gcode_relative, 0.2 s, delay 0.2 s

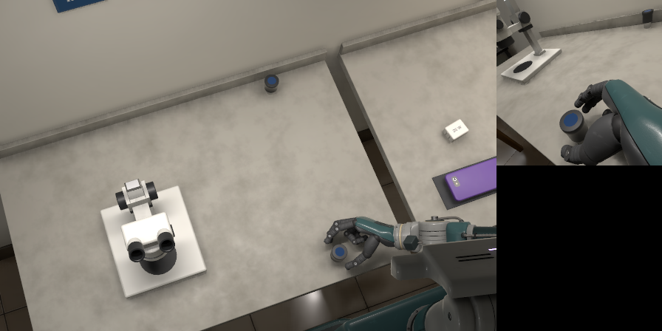R 296 -52 843, -21 79 -57, 97 26 1, 59, tips 15 10 125, 23 84 126, 6 84 126, -10 40 66, -21 39 60. Base. Camera 50 321 2373, 32 -15 -94, -35 -94 3

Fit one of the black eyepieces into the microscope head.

G91 G1 X0.0 Y0.0 Z0.0 A0.0 B0.0 C0.0 S50.3
M100 (index) 0.0 -2.1 0.0
M100 (middle) 0.5 -2.4 0.0
